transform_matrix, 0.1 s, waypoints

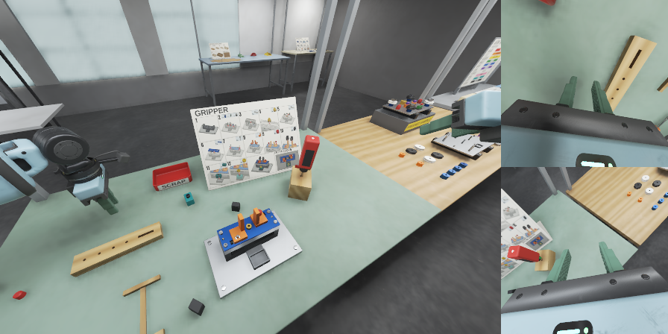R 522 -421 313, 71 -11 -70, -15 -99 0, 54. L 496 408 82, -1 0 -100, -85 -53 0, 29. Base. Head 0 40. Camera 191 1 487, 76 0 -64, 0 -100 0
right matrix: 0.689 -0.148 0.709 0.522 -0.104 -0.989 -0.106 -0.421 0.717 -0.001 -0.697 0.313; gripper: 0.054
left matrix: 0.533 -0.846 -0.008 0.496 -0.846 -0.533 0.004 0.408 -0.008 0.005 -1.000 0.082; gripper: 0.029
base: 0.000 0.000 0.000
head: -0.001 0.701

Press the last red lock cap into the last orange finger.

right matrix: 0.689 -0.148 0.709 0.523 -0.104 -0.989 -0.105 -0.422 0.717 -0.001 -0.697 0.313
left matrix: 0.519 -0.855 -0.008 0.496 -0.855 -0.519 0.006 0.406 -0.009 0.004 -1.000 0.082
base: -0.019 -0.022 0.106
head: 0.001 0.702
